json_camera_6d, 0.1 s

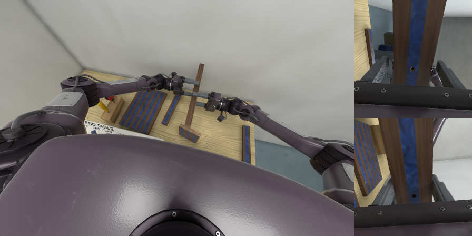R 90 -101 615, -97 -22 11, 0 -44 -90, 64. L 100 -155 640, 97 22 -11, 0 -44 -90, 90. Base. Camera 788, 0 -43 -90
{"right": {"position": [0.090, -0.101, 0.615], "rotation": [-0.251, 0.871, -0.423, -0.002, -0.437, -0.899], "gripper": 0.064}, "left": {"position": [0.100, -0.155, 0.640], "rotation": [0.250, -0.871, 0.422, 0.000, -0.436, -0.900], "gripper": 0.090}, "base": [0.000, 0.000, 0.000]}

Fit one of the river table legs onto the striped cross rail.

{"right": {"position": [0.090, -0.101, 0.614], "rotation": [-0.251, 0.872, -0.420, -0.001, -0.434, -0.901], "gripper": 0.054}, "left": {"position": [0.102, -0.154, 0.640], "rotation": [0.250, -0.871, 0.423, 0.000, -0.437, -0.899], "gripper": 0.090}, "base": [0.000, 0.000, 0.000]}
